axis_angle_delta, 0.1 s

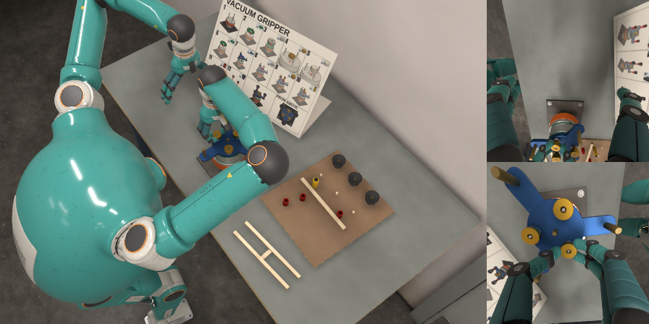R 379 34 148, 0 0 -100, -100 -3 0, 16, tips 0 -18 145, 12 16 146, -12 15 146. L 384 217 163, -1 0 -100, 100 9 -1, 126, tips 0 84 140, 12 -83 141, -12 -83 141. Base. Camera 63 -672 1284, 25 44 -86, 87 -50 0

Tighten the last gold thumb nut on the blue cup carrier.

right rotation: 0.00 0.00 -1.00 22.5; gripper: 0.2; thumb: 0.0 1.2 -0.5; index: 0.0 -1.1 -0.4; middle: 0.0 -1.1 -0.4
left position: 0.0 0.0 0.1; rotation: -0.55 -0.76 0.34 0.1; thumb: 0.0 0.1 0.0; index: 0.0 0.1 0.0; middle: 0.0 0.0 0.0
base: 0.0 0.0 0.0
